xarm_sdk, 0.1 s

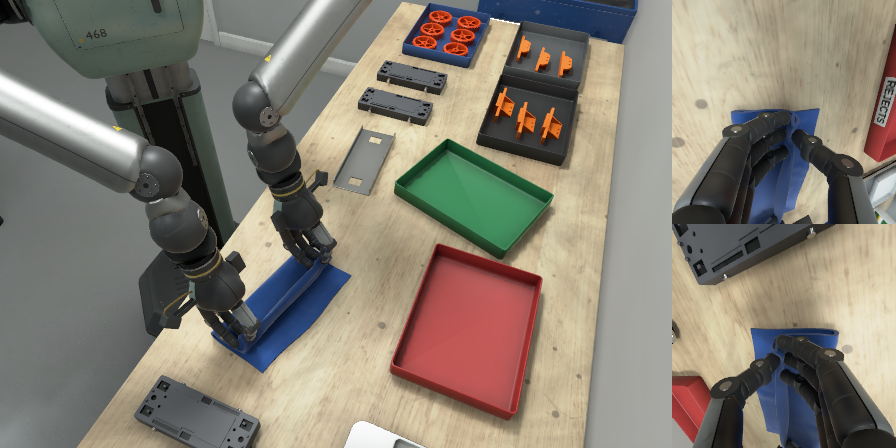R 660 42 40, 27 17 -95, -80 -51 -32, 2, tips 0 -13 145, 23 1 146, 0 7 148, -23 1 146. L 557 208 40, 29 18 -94, 79 51 34, 5, tips 0 18 145, 23 -2 146, 0 -5 148, -23 0 146. Camera 1077 46 775, -60 23 -77, 37 93 0
right.set_servo_cartesian([659.8, 41.7, 39.6, -161.2, 0.0, -57.5])
right.set_gripper_position(16)
right.move_thumb(0.0, -13.4, 145.4)
right.move_index(23.0, 0.9, 145.8)
right.move_middle(0.0, 6.7, 147.8)
right.move_ring(-23.0, 0.7, 145.8)
left.set_servo_cartesian([556.9, 207.7, 40.0, 160.3, 0.4, 123.0])
left.set_gripper_position(34)
left.move_thumb(0.0, 17.8, 145.1)
left.move_index(23.0, -2.2, 145.8)
left.move_middle(0.0, -5.0, 147.9)
left.move_ring(-23.0, 0.4, 146.1)

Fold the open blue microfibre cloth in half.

right.set_servo_cartesian([661.9, 43.6, 35.6, -161.0, 0.0, -57.5])
right.set_gripper_position(0)
right.move_thumb(0.0, -6.8, 142.8)
right.move_index(23.0, 0.7, 145.2)
right.move_middle(0.0, 0.6, 145.5)
right.move_ring(-23.0, 0.2, 145.4)
left.set_servo_cartesian([559.1, 209.9, 36.2, 159.7, 0.6, 123.0])
left.set_gripper_position(0)
left.move_thumb(0.0, 14.0, 143.9)
left.move_index(23.0, -2.4, 145.7)
left.move_middle(0.0, 0.5, 145.8)
left.move_ring(-23.0, 1.4, 145.7)
